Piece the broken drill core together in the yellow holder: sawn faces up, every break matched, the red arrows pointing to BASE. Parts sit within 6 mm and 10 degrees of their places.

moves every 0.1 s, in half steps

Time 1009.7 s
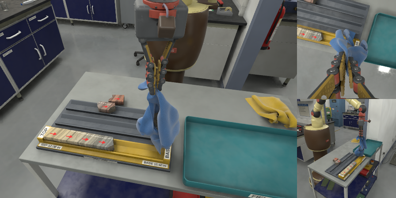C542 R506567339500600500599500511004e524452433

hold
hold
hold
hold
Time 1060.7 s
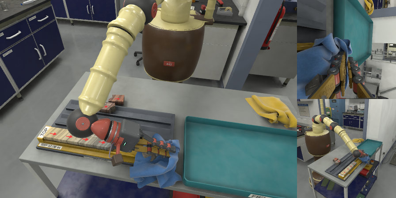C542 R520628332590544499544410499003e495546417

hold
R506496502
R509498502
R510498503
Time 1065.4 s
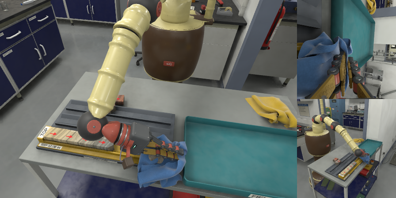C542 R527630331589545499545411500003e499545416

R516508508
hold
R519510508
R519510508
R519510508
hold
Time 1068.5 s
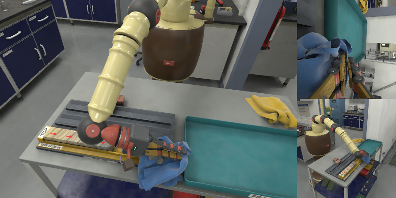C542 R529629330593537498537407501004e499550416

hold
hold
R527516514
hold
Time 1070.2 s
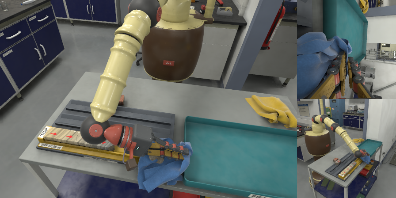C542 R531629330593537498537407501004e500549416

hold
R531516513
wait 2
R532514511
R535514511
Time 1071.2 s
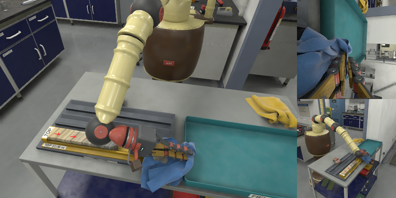C542 R534630330593536498536407500004e501549416

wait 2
R521510509
R524510509
R526510509
R528510507
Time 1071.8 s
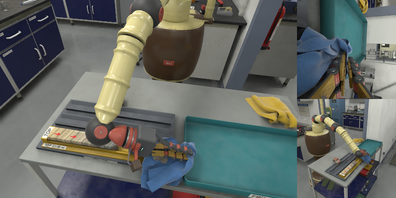C542 R534630330593536499536407500004e502549415

hold
hold
R529510508
R532510508
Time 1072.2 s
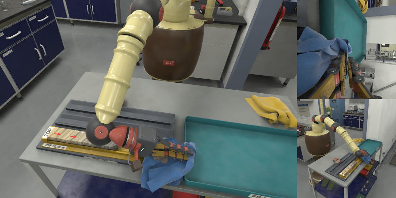C542 R534630330593536498536407500004e502548415

R535510508
R532510508
R526510509
hold
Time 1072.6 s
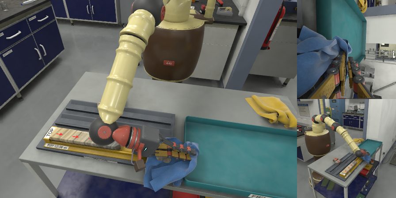C542 R536630330593536498536407500004e503548415

hold
hold
R523510506
R528510507
R529510508
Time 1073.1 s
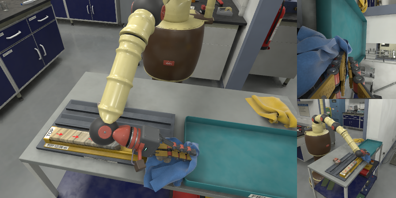C542 R536630330593536498536407500004e503547415

R531510507
hold
hold
R526510509
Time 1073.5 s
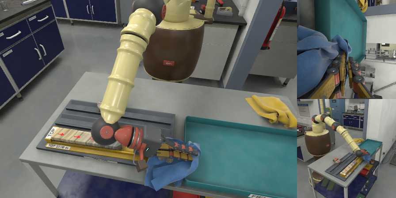C542 R538630330593536498536407500004e503547415

hold
hold
R524510509
R528510507
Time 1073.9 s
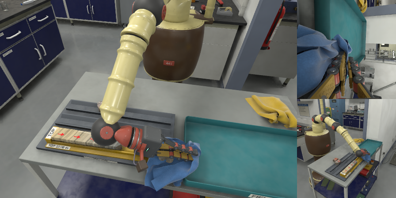C542 R538630330593536498536407500004e503547415

R531510507
R532510508
hold
hold
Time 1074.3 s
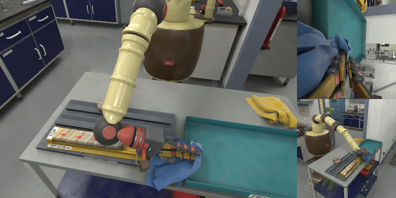C542 R540630330593536498536407500004e504546415

hold
hold
hold
R522510508
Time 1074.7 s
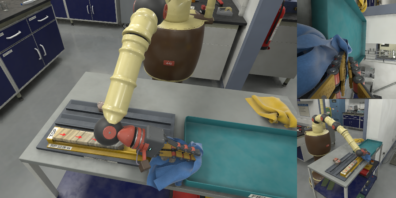C542 R540630330593536498536407500004e504546415

R525510507
R528510507
R528510507
hold
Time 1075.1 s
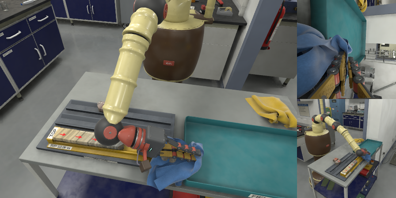C542 R540629330593536498536407500004e505546415

hold
R529512508
R532512508
R535512508
R535512508
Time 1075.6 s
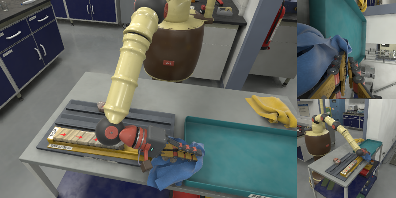C542 R541629329593536498536407500004e506545414

R529512508
hold
hold
hold
R518508510
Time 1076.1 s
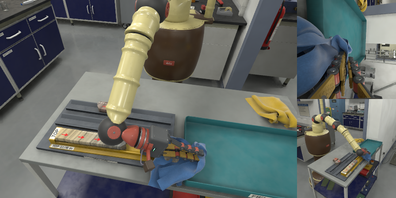C542 R542630330593536498536407500004e506545414

R514506509
R512504507
R509502508
R506500508
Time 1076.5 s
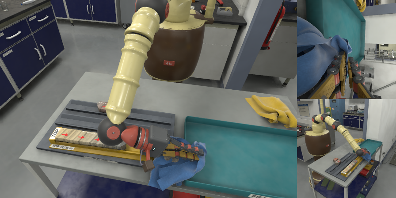C542 R542629330594535498535406499004e505545414

R504500508
R505500507
hold
hold
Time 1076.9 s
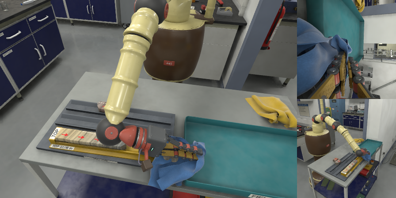C542 R541629330594533497533406499004e505546415

hold
R503492505500500503500
R499482504501500508500
R496470505500500513500
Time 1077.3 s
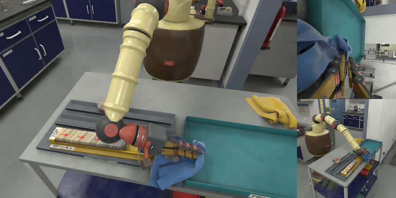C542 R541627330593537498537407499003e505542415

R492464506500500518500
R488462505501498521500
R486462504501496524500
R489466504500494528500e519456505
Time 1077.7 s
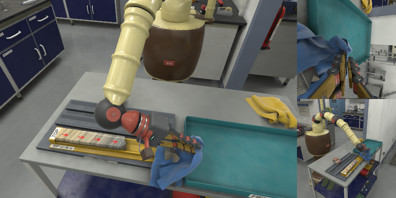C542 R539621331587549499549413499003e506528416

R489466504499494536500
R491466505500494538500
R489462504500494538500
R488470505500494538500
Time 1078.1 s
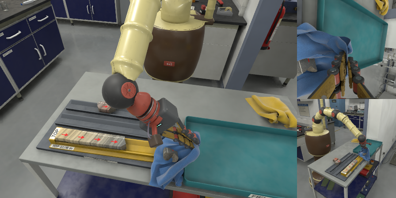C542 R536615332570571502571430502003e511513418

R489474504498494537500
R487474503498494537500
R486474504498494537500
R485474506498496537500
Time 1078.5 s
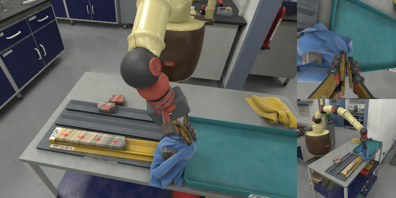C542 R533610332550587503587450506003e518501421

R484476507497496539500
R482476506497494539500
R482476503497494539500
R480476502497494539500
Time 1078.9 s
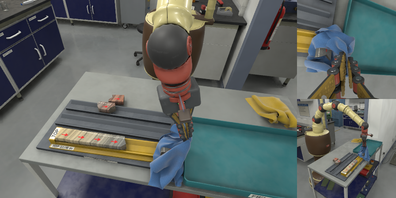C542 R530606333525597502596475510003e525491424

R479476504495494537500
R479478504495496535500
R481476505496496530500
R485466509499498520500
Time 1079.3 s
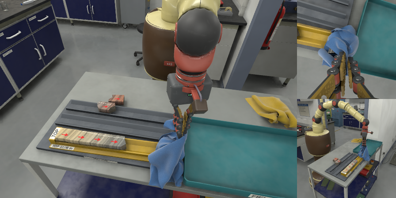C542 R526602333503600500599497514003e532485427

R492454509500498510500
R493448512
R493448512
R495450512
